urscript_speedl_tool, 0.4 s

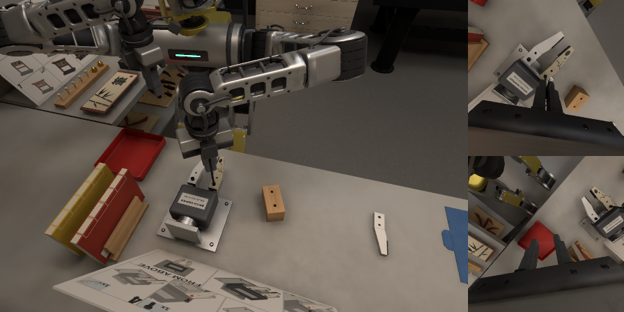R -221 396 559, 0 100 0, 63 0 -78, 30. L -79 498 381, 0 100 -1, 95 0 31, 4. Base. Camera 638, -3 77 63, 100 4 0

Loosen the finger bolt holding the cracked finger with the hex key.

speedl(in_tool([0.000, 0.000, 0.000, 0.00, 0.00, 0.00]), a=5) # right
rq_move(185) # right
speedl(in_tool([-0.009, -0.013, -0.001, -0.01, -0.02, -2.11]), a=5) # left
rq_move(255) # left
set_base([0.000, 0.000, 0.000])
